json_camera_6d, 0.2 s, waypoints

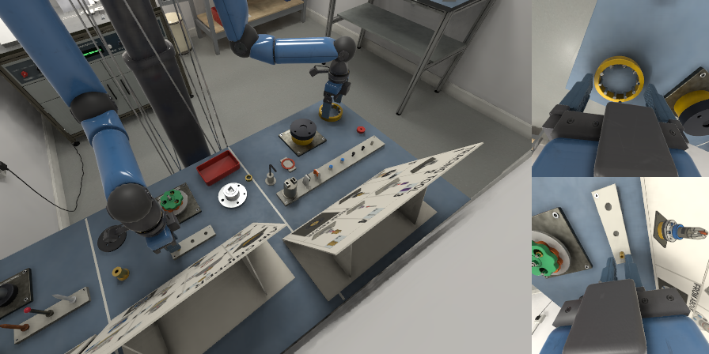R -248 176 656, 5 57 82, 48 71 -52, 19. L 255 -271 954, 6 57 82, -56 70 -44, 94. Base. Camera 680, -5 -57 -82
{"right": {"position": [-0.248, 0.176, 0.656], "rotation": [0.877, -0.421, 0.233, 0.478, 0.709, -0.519], "gripper": 0.019}, "left": {"position": [0.255, -0.271, 0.954], "rotation": [0.825, 0.436, -0.359, -0.562, 0.698, -0.444], "gripper": 0.094}, "base": [0.000, 0.000, 0.000]}

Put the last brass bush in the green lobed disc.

{"right": {"position": [-0.247, 0.182, 0.662], "rotation": [0.847, -0.461, 0.263, 0.529, 0.683, -0.504], "gripper": 0.019}, "left": {"position": [0.255, -0.271, 0.954], "rotation": [0.825, 0.436, -0.359, -0.562, 0.698, -0.444], "gripper": 0.094}, "base": [0.000, 0.000, 0.000]}
